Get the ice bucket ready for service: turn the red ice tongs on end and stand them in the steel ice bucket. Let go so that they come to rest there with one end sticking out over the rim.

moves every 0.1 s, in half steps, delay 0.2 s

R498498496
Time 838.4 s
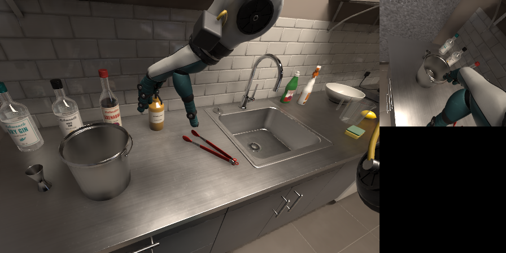C536 R492548325500600500408500538096t515488623i521606624m504606625r487607622l472604602e588471327

hold
Ri501500500r500489501l500498501
Ri502500500m501500500r500458494l502476507
Rm502500500r502436467l506446496
Rr503448447l507438468
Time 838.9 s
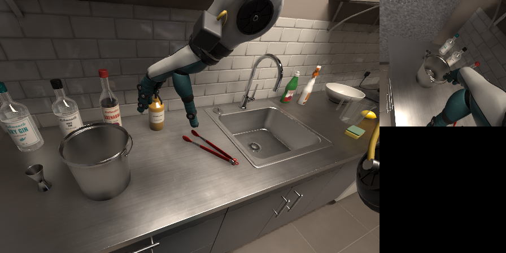C536 R492548325500600500408500538096t515488623i521606624m504606625r487605622l472604602e588471327

Ri501500500r502476454l504461454
Rr501496475l502487462
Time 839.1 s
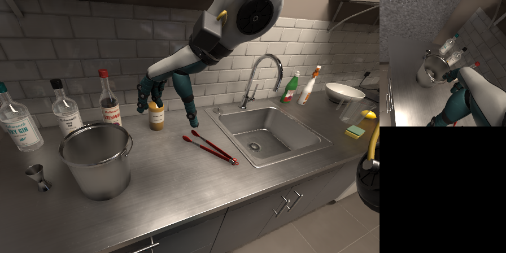C536 R492548325500600500408500538096t515488623i523605624m505606625r488565615l474579609e588471327

Rr500500493l500501484
Rl501500495
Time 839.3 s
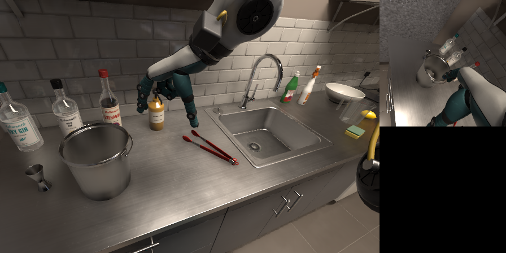C536 R492548325500600500408500538096t515488623i523606624m506606625r490540574l478538578e588471327

R498498499r500500498
R500502503498504499500l501500498
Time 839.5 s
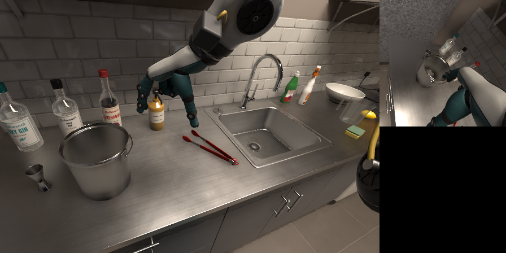C536 R492548325500600500408500538096t515488623i524605624m506606625r490540568l478539562e588471327

R503510510497508498500
R506520519496514495500l500500499
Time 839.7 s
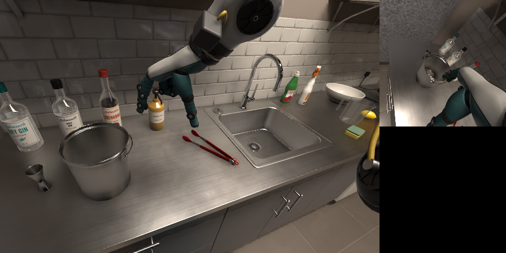C536 R492548325500600500408500538096t515488623i524605624m506606625r490540567l479539561e588471327

R509528529493520493500
R512538535491526491500
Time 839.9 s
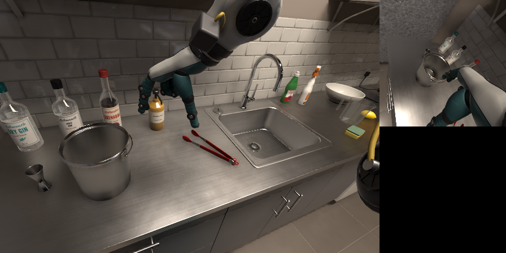C536 R493549326501600499409501541096t515488623i524605624m506606625r490540566l479539560e588472328

R516546543491532491500
R521554551491540491500
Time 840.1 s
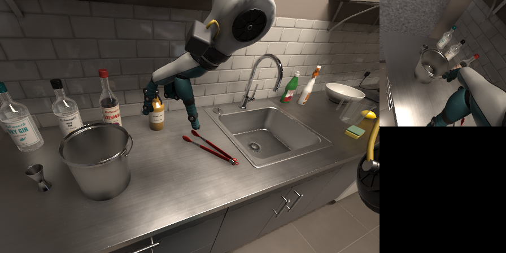C536 R494552329503600496412505547096t515488623i524605624m506606625r490540566l479539560e588474331

R526562557494546491500
R529568564497550490500
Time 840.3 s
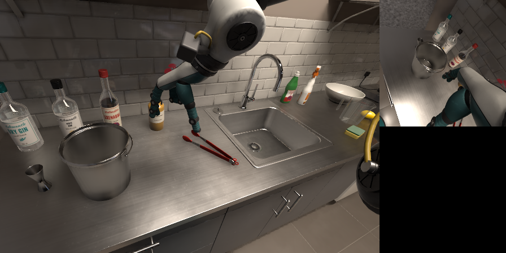C536 R496557334505600491418509557096t515488623i524605624m506606625r490540566l479539560e587479336

R532574569497556490500
R539580574500562493500
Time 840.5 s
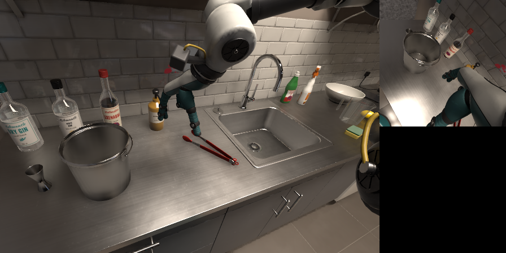C536 R499564340506599487429514570096t515488623i524605624m506606625r490540566l479539560e587485341

R545586575505566493500
R552586573508566496500
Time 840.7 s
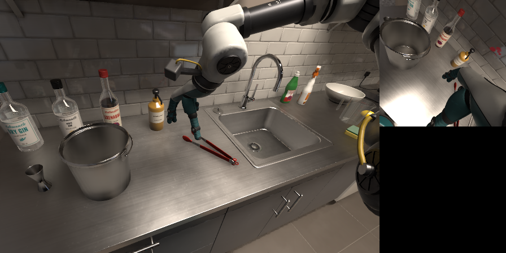C536 R503572348507598484445517582096t515488623i524605624m506606625r490540566l479539560e587492346

R559586573512570496500
R565584567515570496500
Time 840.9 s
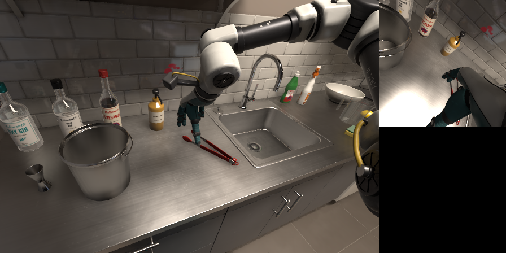C536 R507582356504598483467517593096t515488623i524605624m506606625r490540566l479539560e587500351

R570580561519568497500
R573576553523566499500e516580511
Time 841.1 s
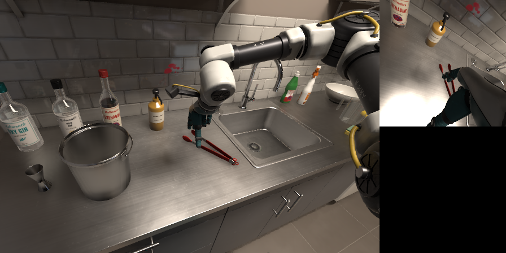C536 R514592364501599486492515599096t515488623i524605624m506606625r490540566l479539560e589511355

R576570545526562498500
R576562538526558498500e519570501
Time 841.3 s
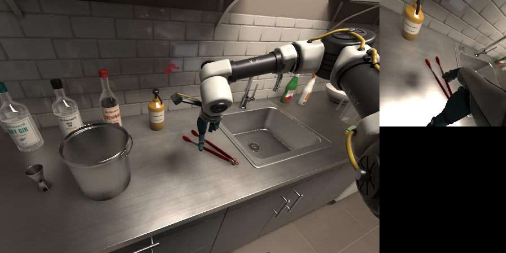C536 R521601371499600492517508598096t515488623i524605624m506606625r490540566l479539560e590520357

R573552529526552498500
R568544521524546497500
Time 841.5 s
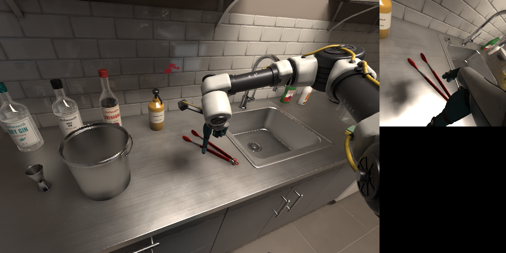C536 R529609377498600501540500592096t515488623i524605624m506606625r490540566l479539560e592528357

R559532514522536496500
R549526510519530497500
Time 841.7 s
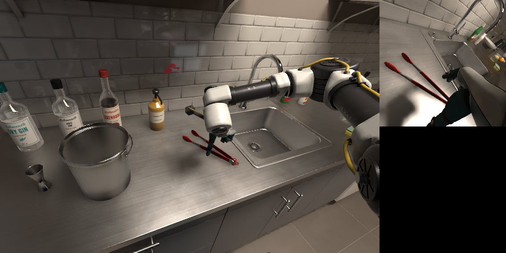C536 R537615381499600510557492582096t515488623i524605624m506606625r490540566l479539560e594535357

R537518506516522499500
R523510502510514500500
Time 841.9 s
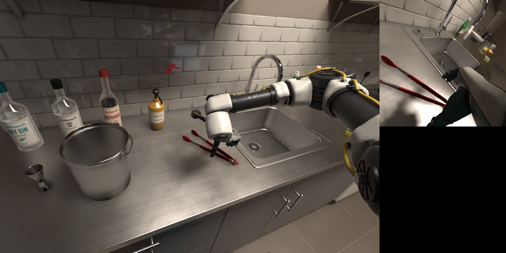C536 R544619383502598518568486572096t515488623i524605624m506606625r490540566l479539560e596540356

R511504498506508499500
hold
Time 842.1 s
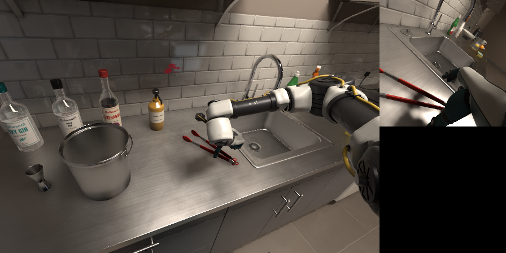C536 R548621384504597523574481565096t515488623i524605624m506606625r490540566l479539560e597543356

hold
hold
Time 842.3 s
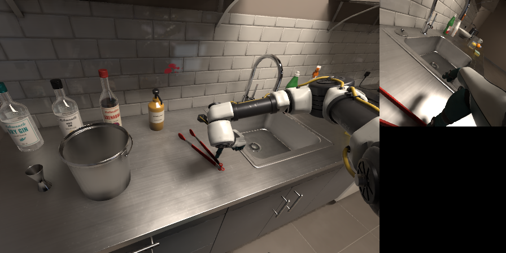C536 R550622384505597525576480562096t515488623i524605624m506606625r490540566l479539560e597545355

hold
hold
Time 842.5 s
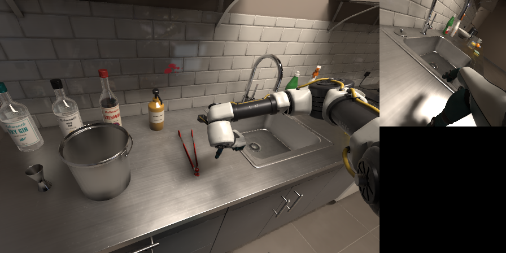C536 R550622384505597525576480562096t515488623i524605624m506606625r490540566l479539560e598545355

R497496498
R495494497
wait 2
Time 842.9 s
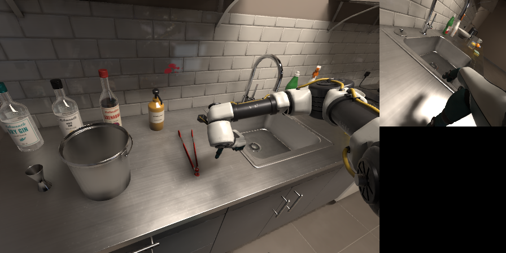C536 R550622384505597525576480562096t515488623i524605624m506606625r490540566l479539560e598545355

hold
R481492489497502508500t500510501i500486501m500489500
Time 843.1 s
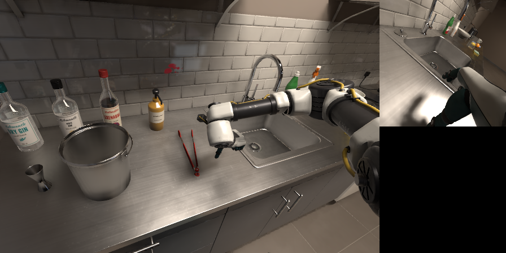C536 R550622384505597525576480562096t515488623i524605624m506606625r490540566l479539560e598545355

R462486481496506517500t500512501i500485501m500488500
R442482474494510525500t500513501i500487500m500488500
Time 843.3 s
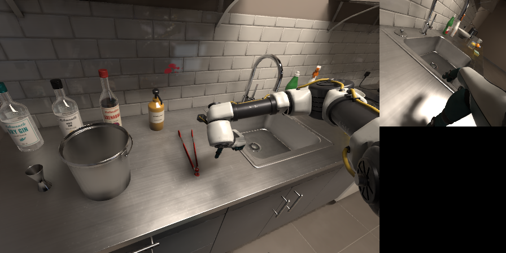C536 R549622384505597525576480562096t515488623i524605624m506606625r490540566l479539560e598545355

R431482469493512531500t500512500i500489500m500488500
R427484468492514533500t500511500i500495500m500488500
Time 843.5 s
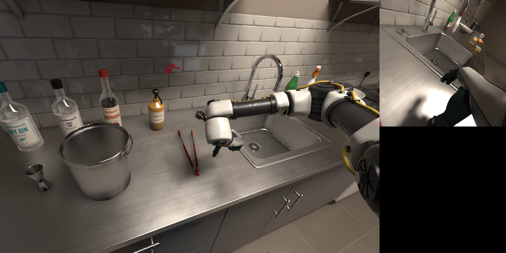C536 R544620382498597523579487560081t515498624i524592626m506596625r490540566l479539560e598547355

R429488470490514535500t500505500i500495500m500495500
R429498472490514535500t500505500i500498500m500496500
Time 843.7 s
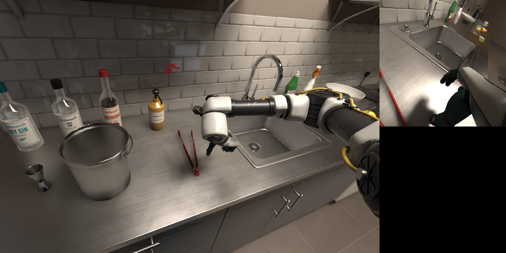C536 R536618378487597520583499556069t515504624i524586625m506589625r490540566l479539560e597552354

R434506476493514531500t500509500i500495500m500496500r500501499l500500499
R449516482494516523500t500502500i500499500m500498500r500501500l501500500
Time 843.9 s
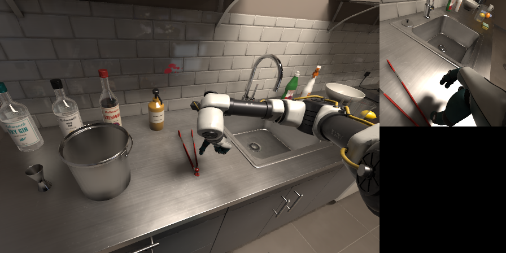C536 R528618375476595518585512551061t515508624i524584625m506585625r490540566l479539560e596559353

R469520488494516513500t500510499i500494500m500494499r500500499l500500499
R486512495497510505500t500497500i500501500m501501500r500500501l500500501
